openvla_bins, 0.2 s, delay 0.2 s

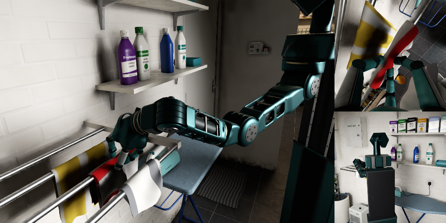R -138 142 612, -39 75 53, 76 59 -27, 22, tips 0 -24 154, 15 8 153, -14 8 152. Camera 1533, -4 -94 -33

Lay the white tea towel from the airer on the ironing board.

129 124 126 128 128 128 0 128 132 127 124 126 125 133 126 125
